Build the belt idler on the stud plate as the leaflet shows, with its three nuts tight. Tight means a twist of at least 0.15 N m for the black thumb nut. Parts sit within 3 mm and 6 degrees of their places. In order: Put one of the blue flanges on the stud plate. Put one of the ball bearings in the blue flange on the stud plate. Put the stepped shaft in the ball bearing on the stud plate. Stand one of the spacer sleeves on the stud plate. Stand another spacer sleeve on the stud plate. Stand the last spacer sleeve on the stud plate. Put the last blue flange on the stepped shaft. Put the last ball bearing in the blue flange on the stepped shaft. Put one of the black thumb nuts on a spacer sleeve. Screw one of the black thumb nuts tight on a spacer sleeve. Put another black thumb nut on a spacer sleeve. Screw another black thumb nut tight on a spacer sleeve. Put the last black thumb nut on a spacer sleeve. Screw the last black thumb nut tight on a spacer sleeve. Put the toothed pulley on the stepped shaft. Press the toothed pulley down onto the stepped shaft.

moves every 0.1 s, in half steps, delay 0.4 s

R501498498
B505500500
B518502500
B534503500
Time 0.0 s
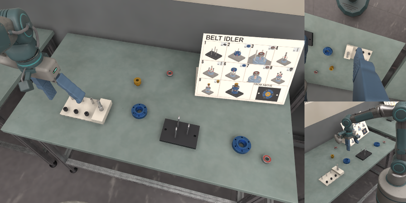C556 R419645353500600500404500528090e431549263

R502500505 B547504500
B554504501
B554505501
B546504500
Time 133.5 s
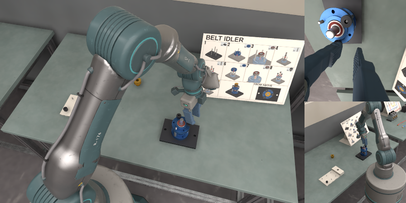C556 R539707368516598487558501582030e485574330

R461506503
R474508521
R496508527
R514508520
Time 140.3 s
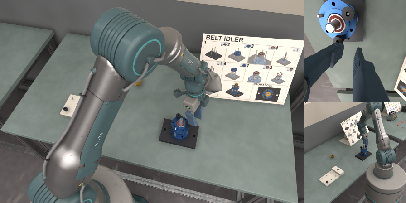C556 R540708366516598487558501581027e485574328

R488518496
R496518500
R498508499502500501500
R497500496
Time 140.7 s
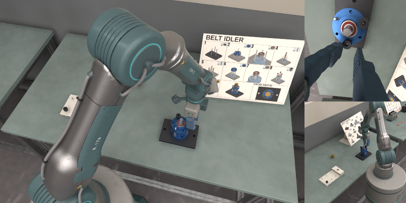C556 R535708364505600500537498593029e486570323

hold
hold
hold
R493498496498500499471
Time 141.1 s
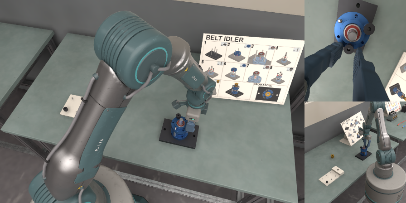C556 R534711364501600503531497595029e488572323

R490496493
hold
R496496498500502500500
R498494499500518500500
R500494496500536500500
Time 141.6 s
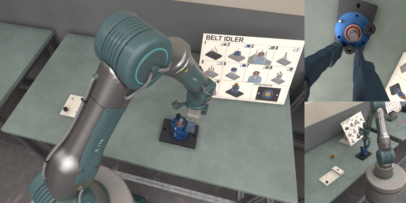C556 R534711363501600503531496595029e488572322

R498494495500548500500
R498494495500546500500
R497494496500534500500
R497494496500522500500
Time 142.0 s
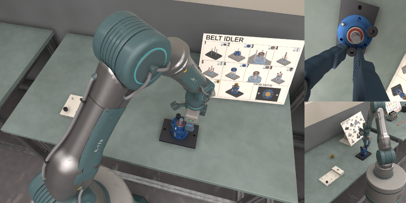C556 R533711362501600503534497594019e488571322

hold
R498494499500504500500
hold
hold
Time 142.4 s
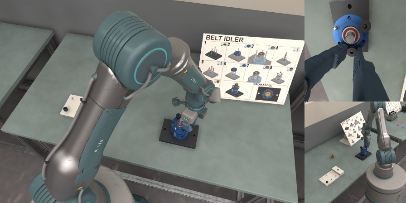C556 R533711361502600502560497580019e488571322

R498492499501518498500
R499490497501536498500
R499490497501542498500
R499490497500538500500
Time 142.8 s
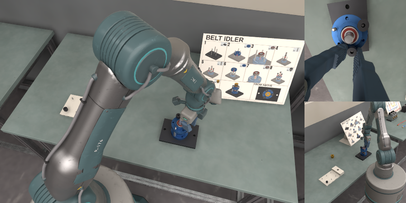C556 R533711361502600502564497577019e488571322

R498490499500528500500
R498490499500518500500
hold
hold
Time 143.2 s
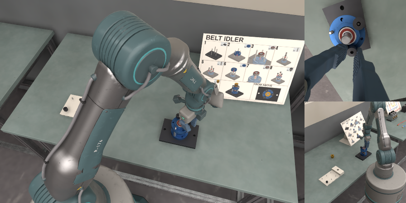C556 R533711361503600502577497564019e487571322

hold
R497492501500500500510
R497494501
R499494502
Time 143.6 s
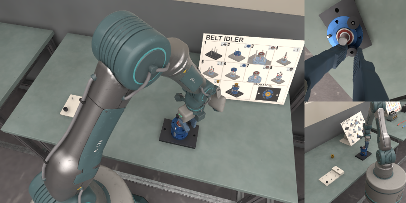C556 R533711360503600501585497552019e487571322

R499492502
R499478497
R501462498498496499500
R504468504490478493500
R513486515482458487500
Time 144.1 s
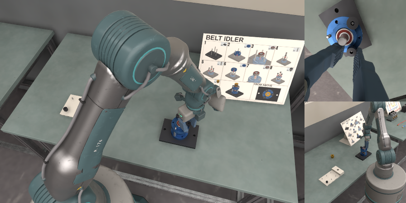C556 R533711360503600501585497552029e487571322

R516500521477448484500
R517502520477448484500
R509506509485466490500
R499510502
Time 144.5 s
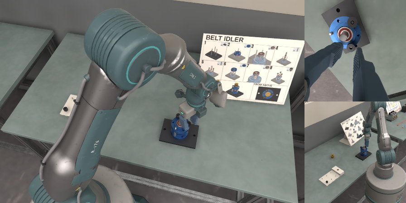C556 R534706361505600499582497557029e485569321

R489506504
R484502510501500498500
R490502520
R505502522
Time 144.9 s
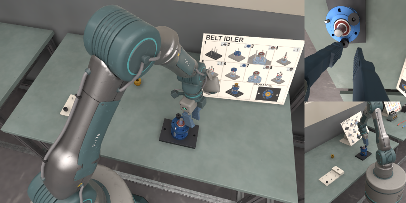C556 R537707365516598488559500581029e483572327

R518502513
R525502499
R520502481
R508502470
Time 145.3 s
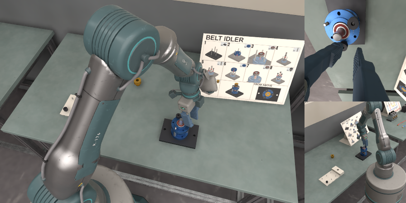C556 R536708366517598488558500581029e483572329

R490502471
R478502480
R472502497
R475502514
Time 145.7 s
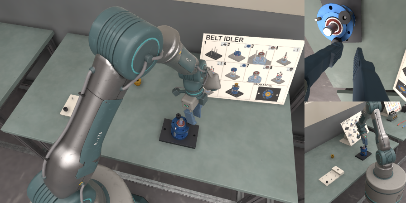C556 R539708368516598488559501581028e485574329

R488502525
R502502528
R513502513
R517500497
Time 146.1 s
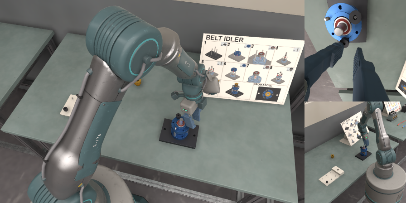C556 R537708364517598488558500581028e484572327

R514496489
R502490487504496502500
R483490485510476512500
R467492481520456523500
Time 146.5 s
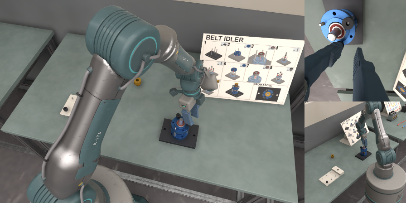C556 R537708368516598487558501581030e484573330

R464498478523446529500
R476508486517464520500
R489518495507484508500
R493518501
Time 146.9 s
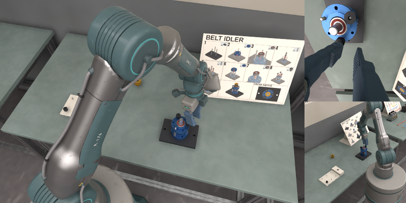C556 R538707366514599491554500584029e484572327

R497510501
hold
hold
hold
